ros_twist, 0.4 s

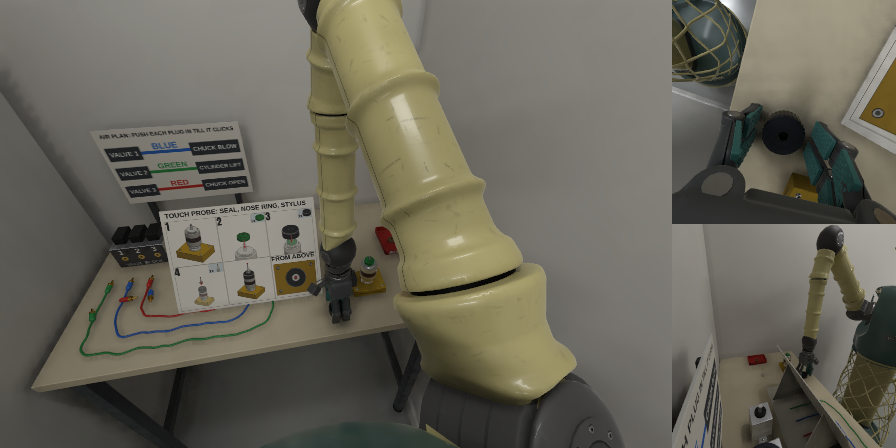R 485 -365 23, 0 1 -100, 90 -43 0, 66. Base. Head -40 40. Camera 116 -55 738, 59 -49 -64, -64 -77 0

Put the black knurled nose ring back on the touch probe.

twist: {linear: {x: 0.000, y: -0.001, z: 0.000}, angular: {x: 0.00, y: -0.01, z: 0.00}}
gripper: {position: 0.008}
cmd_vel: {linear: {x: 0.000, y: 0.000}, angular: {z: 0.000}}
head: {pan: 0.00, tilt: 0.00}
